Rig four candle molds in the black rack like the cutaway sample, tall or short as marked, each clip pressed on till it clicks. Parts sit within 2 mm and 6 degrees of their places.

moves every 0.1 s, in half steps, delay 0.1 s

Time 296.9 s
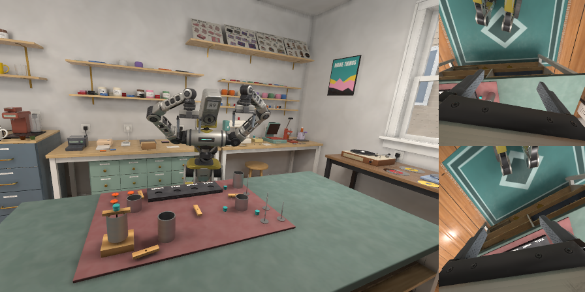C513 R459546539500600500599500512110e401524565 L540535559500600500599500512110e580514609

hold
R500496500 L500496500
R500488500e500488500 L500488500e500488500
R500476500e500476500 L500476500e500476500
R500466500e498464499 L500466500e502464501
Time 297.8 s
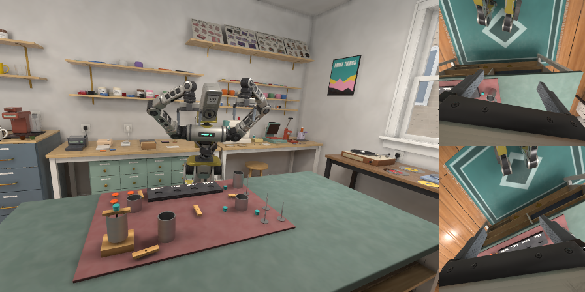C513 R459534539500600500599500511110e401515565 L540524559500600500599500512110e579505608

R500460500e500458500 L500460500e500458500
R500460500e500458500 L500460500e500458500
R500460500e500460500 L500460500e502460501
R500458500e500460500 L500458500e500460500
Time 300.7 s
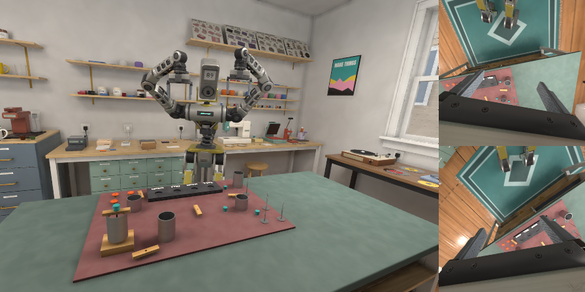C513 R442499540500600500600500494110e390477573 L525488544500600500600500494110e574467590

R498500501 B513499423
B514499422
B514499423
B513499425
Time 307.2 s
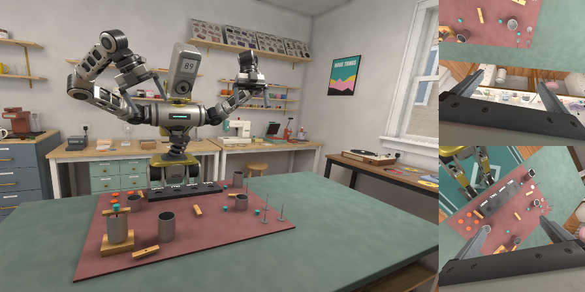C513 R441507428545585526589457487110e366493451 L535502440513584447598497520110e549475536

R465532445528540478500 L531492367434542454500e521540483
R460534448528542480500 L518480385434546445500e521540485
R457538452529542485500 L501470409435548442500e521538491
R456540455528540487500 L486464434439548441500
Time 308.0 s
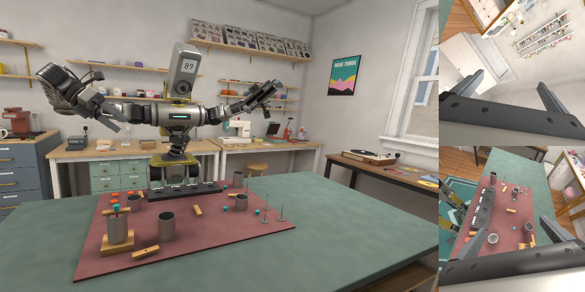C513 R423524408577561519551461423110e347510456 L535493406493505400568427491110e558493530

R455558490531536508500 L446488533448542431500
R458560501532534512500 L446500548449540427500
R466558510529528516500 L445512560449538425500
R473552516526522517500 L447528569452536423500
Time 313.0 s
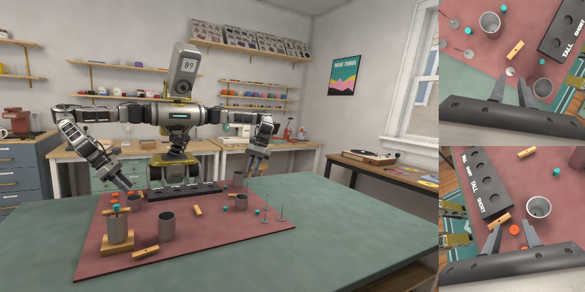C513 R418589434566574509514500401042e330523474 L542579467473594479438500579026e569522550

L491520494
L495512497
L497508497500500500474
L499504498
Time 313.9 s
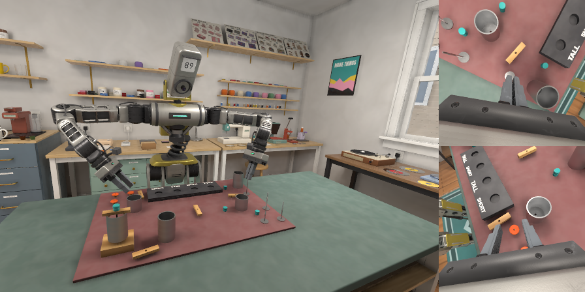C513 R418589434566574509514500401042e330523474 L539584465473594479438500579003e569524547

L464450511
L430454521
L404472529
L392492532
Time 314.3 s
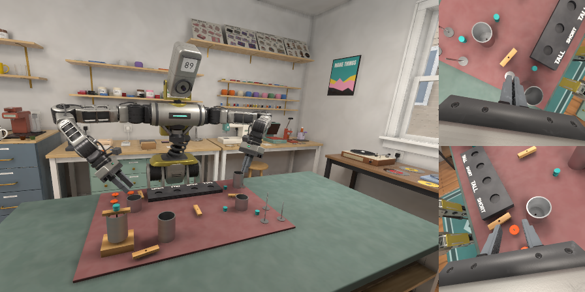C513 R418589434566574509514500401042e330523474 L532575468473594479438500579003e569521548

Re498500499 L394502532e496492476
L406504529
L430500521
L455500513
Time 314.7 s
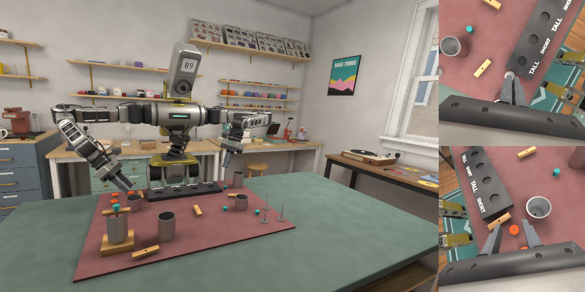C513 R418589434566574509514500401042e330523474 L510574474473594479438500579003e568520544

L478500507
L486502505
hold
hold
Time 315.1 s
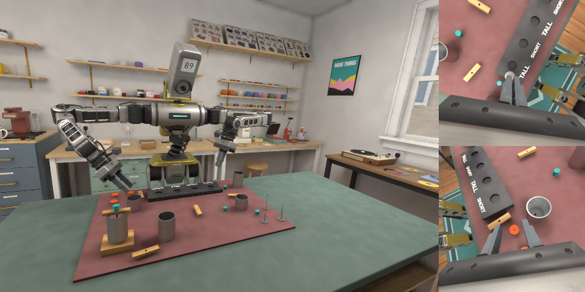C513 R418589434566574509514500401042e330523474 L504575476473594479438500579003e568520541

hold
L490506491
R500504500 L478514482
R504524501 L473518476
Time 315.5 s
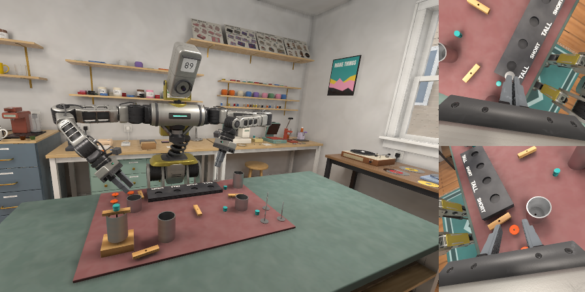C513 R418589434566574509514500401042e330523474 L503575476473594479438500579003e567520539

R510542503 L475514479
R510544503 L483510485
R506536500 L489508493
R502526501 L495510497
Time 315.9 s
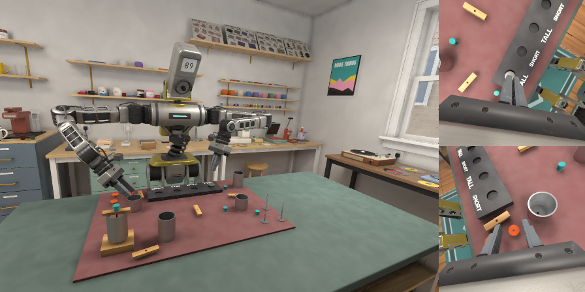C513 R419597434566574509514500401042e332525470 L497578471473594479438500579003e565522532

R500516500 L499514498
L500516500
L502514501
hold
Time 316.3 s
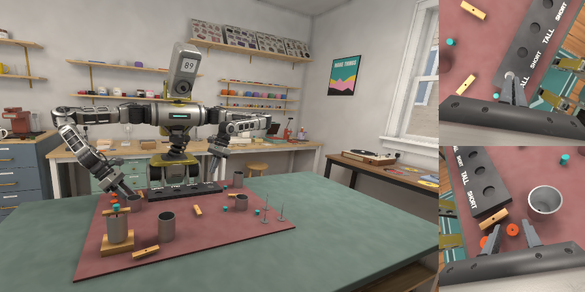C513 R420600434566574509514500401042e333526470 L497581471473594479438500579003e565523531

hold
hold
R500500500500500500479
hold
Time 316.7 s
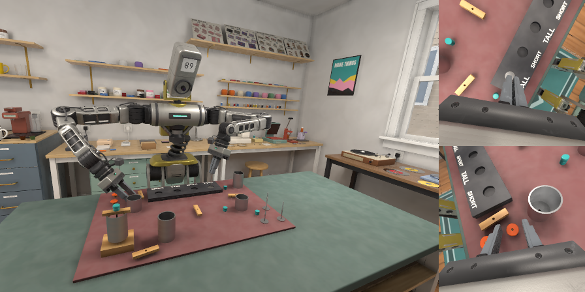C513 R419599434566574509514500401042e333526470 L497582471472594479438500579003e565523531

hold
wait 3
L500504500501500498519
hold
hold
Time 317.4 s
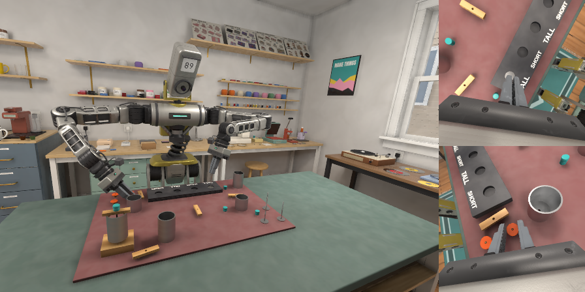C513 R419599435566574509514500401024e333526470 L497582471473594479438500579008e565523531

hold
R500488500 L499488502
R500466500 L500466500
R505434503e496494509 L508438494500496500500e501468504
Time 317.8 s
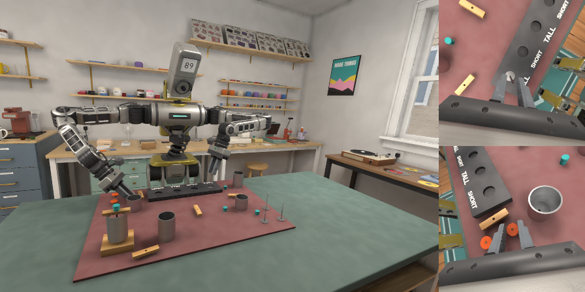C513 R419599435566574509514500401024e333526470 L497581471473594479438500579022e565523531

R516404508e487480517 L518414486500488500500e501458511
R536394520 L544420468500474500504e501462511
R563406535 L574450445500456500500
R589436546 L595480428500444500500
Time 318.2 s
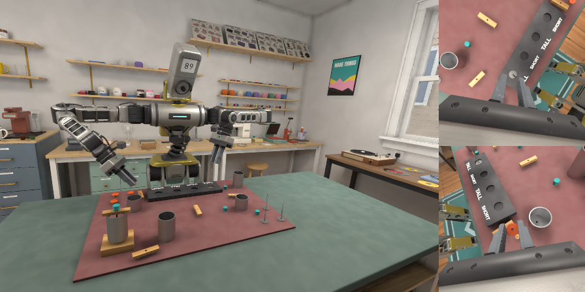C513 R423581437566574509514499401024e330522473 L501566468475594476431500573026e565516533

R606466555 L603496422500438500500
R612484560 L605500422500438500500
R612494562e579474426 L605502424500438500500
R614498561 L605506424499440498500
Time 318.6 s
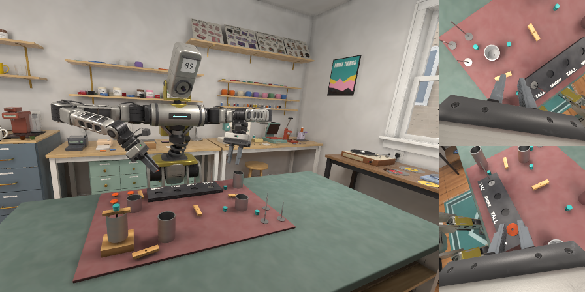C513 R444572448566575509514500401024e339519462 L523563452487594469407499537026e565515532

R614500561 L605514424499446498500
R610502560 L602526427498454499500
R607502559e621488449 L597538430498464499500
R589500548e606494466 L589550435499476498500e476518448
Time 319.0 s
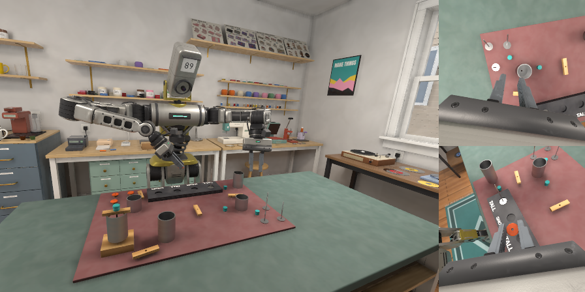C513 R470571462566575509514500401024e368513444 L547567435501594466400499495026e561517523

R564498533e575498480 L580556440501488498500
R537500518 L562550454
R518502509 L539540469
R509500504 L523524481499500498500
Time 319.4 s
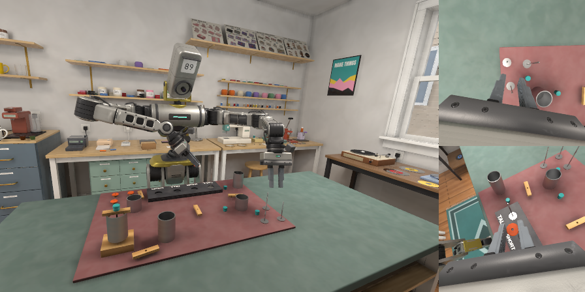C513 R482571469566574509514500401024e379513442 L561576424504594467401499486026e556521515

L511512488
L505506495
hold
hold
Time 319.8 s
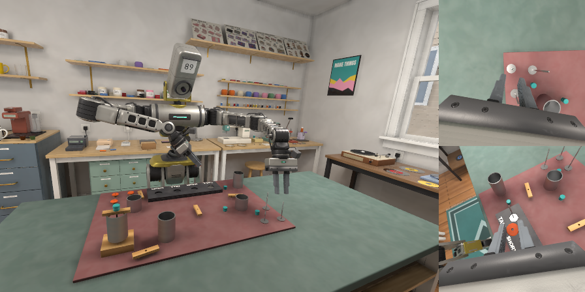C513 R483571469566574509514500401024e380513441 L565580422505594467401500486026e554523512

hold
R524502502
R550506507
R565508511
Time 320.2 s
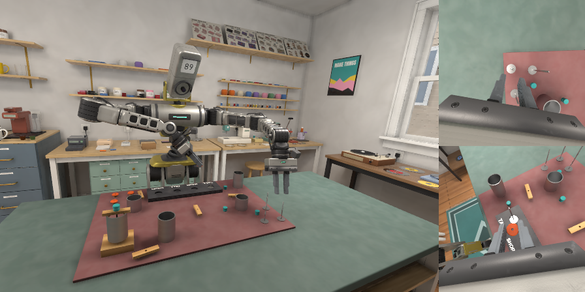C513 R486572469566574509514500401024e382513441 L565580422505594466401501486026e554523512

R565508511
R548504506e550502499
R526504503e531496502
R510506501e512500501
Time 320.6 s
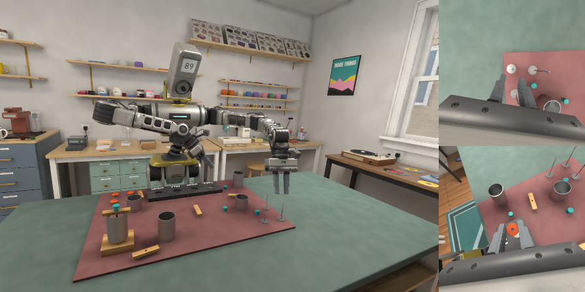C513 R499573471566574509514500401024e397515440 L565580422505594466401500486026e554522512

R502514501
R500516500 L501498498
R500526500 L501502498
R500542500 L500514492
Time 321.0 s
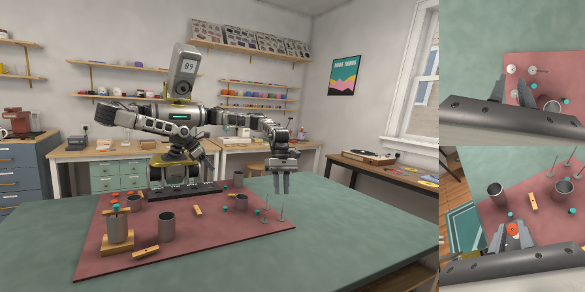C513 R499576471566574509514500401024e397516440 L565580421505594466401500486026e554523512

R500554500 L502528486499500502500
R498562499 L503538480
R500562500 L503540480
R499556502e507536504 L502532484
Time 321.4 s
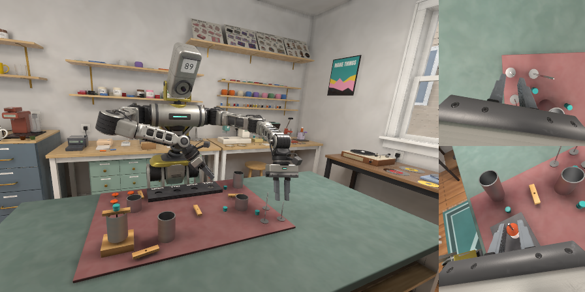C513 R499588471566574509514500401024e398524440 L565586418504594466401499486026e551526508

R499546502 L501522488
R498530499 L502512492
R498518499 L499510496
R501506498
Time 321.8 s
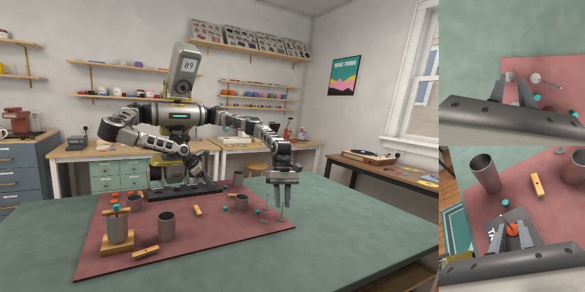C513 R499596472566574509514500401024e399531441 L566590416504594466401500486026e547528504

hold
hold
L502500501500500500474
hold
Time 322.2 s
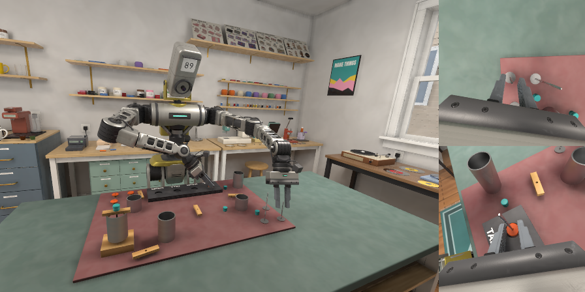C513 R499597471566574509514500401024e399532441 L565591416504594466401500486025e547529504

hold
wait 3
R500500500500500500515
R500500500500500500511
hold
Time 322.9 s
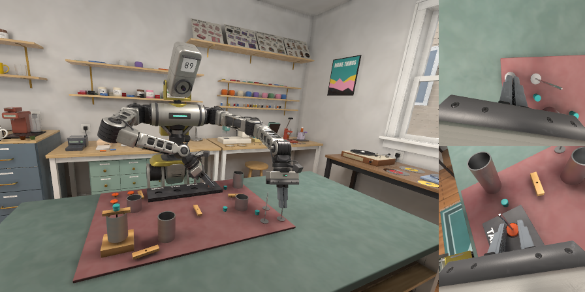C513 R499597471566574509514500401029e399532441 L566591416504594466401500486003e547529504

hold
R500488500 L500488500
R500466500 L500468500
R500434500 L490442506498502499500
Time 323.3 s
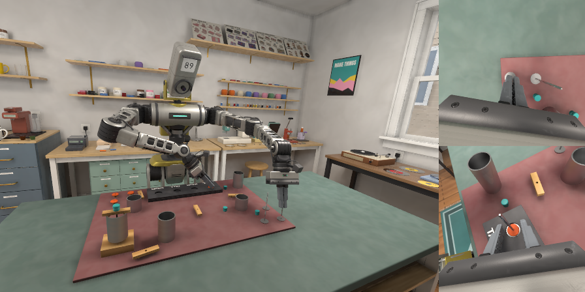C513 R499595472566574509514500401035e399530441 L566589416504594466401500486003e548527504

R500402500 L471420517500508500500
R488388497 L447424536500516500500
R469396492501500502500e462410503 L420452552500524500500
R438432484501500504504 L403480563500530500500
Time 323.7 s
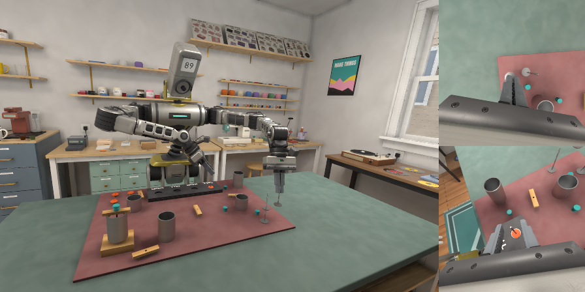C513 R498577471566574509514500401035e396519440 L560576419503594465400500492003e553521510

R406484473500500508500 L395494568502532501500
R384522468500500508500 L393500569502532501500
R379534466498498508500e382508525 L394502567502532501500
R376538468497498510500e379510537 L395502568502534501500
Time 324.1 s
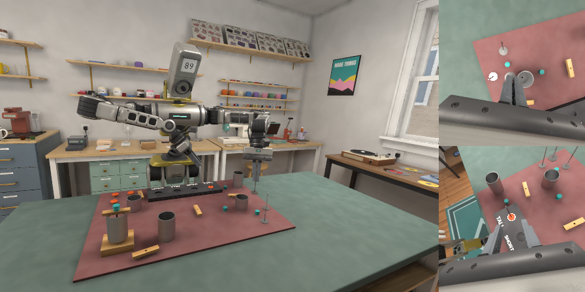C513 R480571466563577509514500401039e378511442 L539573433496594465401501514003e561519522

R376536468499500510500e380514547 L395502570501534502500e506494516
R376536468499500510500e383520558 L393502569501532502500
R376536468499500510500e391520569 L393500569502532501500
R376536468499500510504 L395506570502532501500
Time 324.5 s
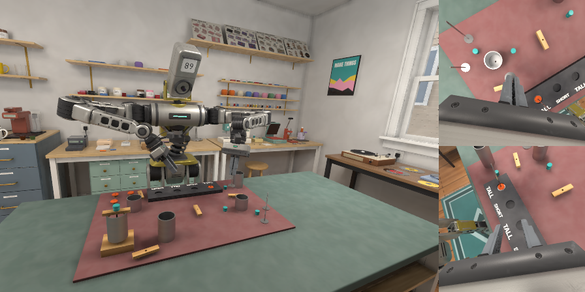C513 R451579458558581508514500401039e347515456 L514573450487594468408500540003e563518526

R377536466499500510500 L395510568500530500500
R378536468499500510500 L401520563499524502500
R384534470500500508500 L413528558502518501500
R401528474500500508500 L433530544502512501500
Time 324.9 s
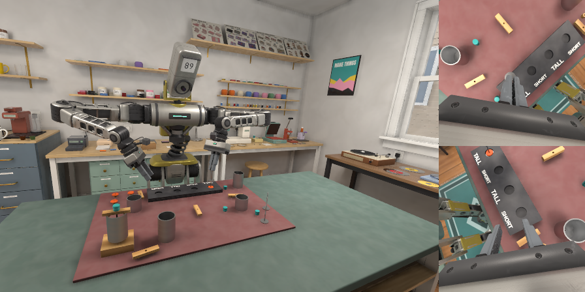C513 R429584452553584508514500401043e333520470 L495575462481594471417501555003e561519523

R431522480 L455524530
R458514487499500504503 L475518516499502502500
R477508492499500504500 L488510507
R488504497 L495506505
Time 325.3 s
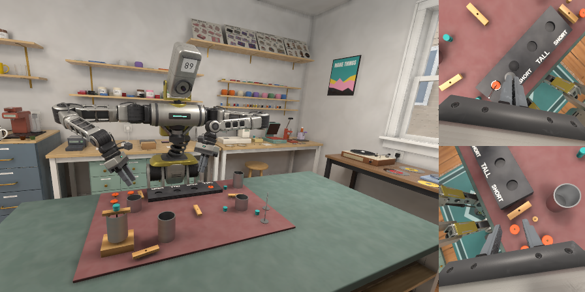C513 R413589448551586507514500401043e326523481 L484580469480594472420500560003e559521518

R496502499499500502495 Le499494498
L500500500
hold
hold
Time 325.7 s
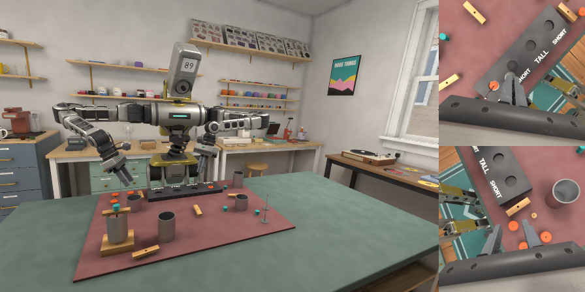C513 R412589448549587507514500401041e326522481 L483581470479594472420500560003e558521518

hold
hold
L490506489
R500504500 L483514477
R504524501 L480518472
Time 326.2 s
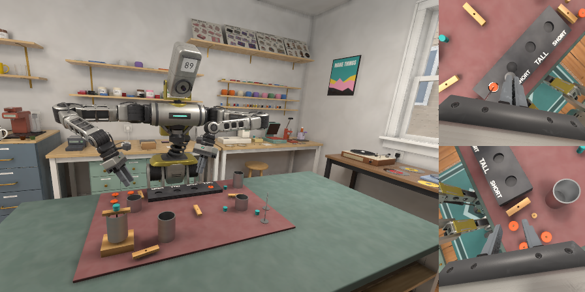C513 R412589448549587507514500401041e326522481 L482582468479594472420500560003e558521517

R510542503 L480514474
R510544503 L486510482
R506538502 L492508490
R502524501 L497510497
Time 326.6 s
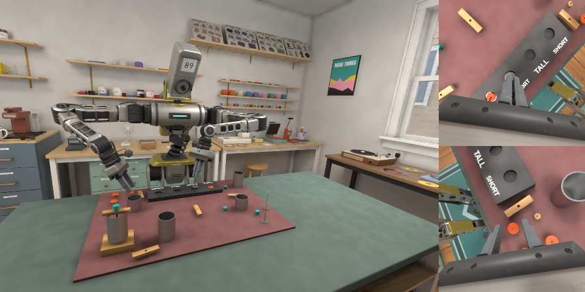C513 R413597448549587507514500401041e327523478 L479585463479594473420500560003e554523511

R502514501 L499514498
R500506500 L500516500
L502514501
hold
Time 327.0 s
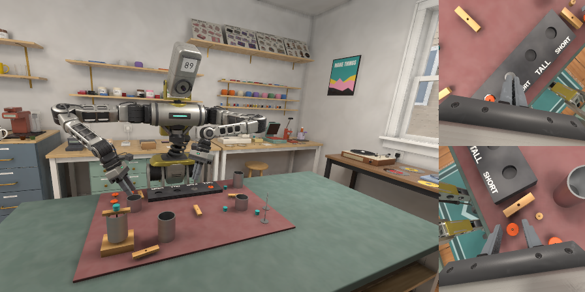C513 R414600448549587507514500401041e328523476 L478588463479594472420500560003e553525511

L500502500
hold
R500500500500500500479
hold
hold
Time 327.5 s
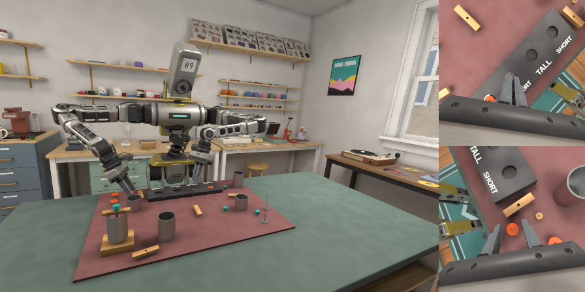C513 R414600448549587507514500401027e328523476 L479588463479594472420500560003e553525511

hold
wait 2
L500502500500500500519
hold
hold
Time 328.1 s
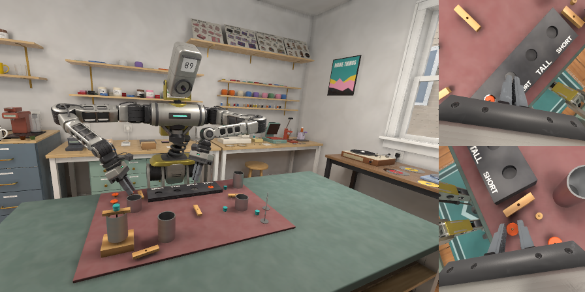C513 R413600448549587507514500401024e328523476 L479588463479594472420500560017e553525511

hold
R500488500 L500488500
R500468500 L500468500
R510440503 L507440496500498500500
